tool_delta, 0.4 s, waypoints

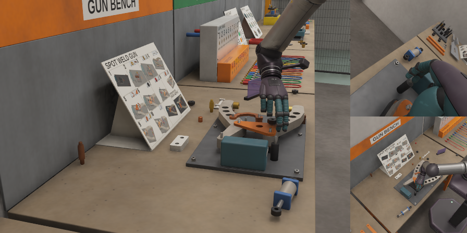R 291 392 1081, -1 98 -17, -7 -17 -98, 81, tips 26 -3 123, 24 93 126, 7 92 125, -10 40 66, -22 39 60. Base. Camera 487, 0 32 95, 100 1 0

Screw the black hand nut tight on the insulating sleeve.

R485469495500499499494t485506500i500500500m500500500r500500500l500500500 B500500500
